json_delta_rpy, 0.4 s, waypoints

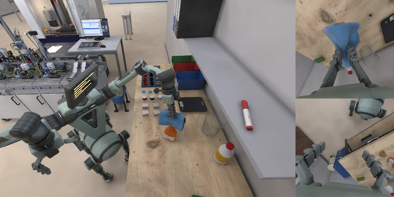R 466 -215 277, 0 0 -100, 0 100 0, 116. L 627 302 254, 20 8 -98, -35 94 0, 14. Camera 879 -119 826, -53 50 -69, 71 71 -4

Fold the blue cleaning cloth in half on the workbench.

{"right": {"position": {"x": 0.8, "y": 0.2, "z": -0.3}, "rotation": {"roll": 0.0, "pitch": 0.1, "yaw": 0.0}}, "left": {"position": {"x": 1.9, "y": 0.9, "z": -1.0}, "rotation": {"roll": 0.0, "pitch": 0.2, "yaw": 0.0}, "grip": 0.06}}
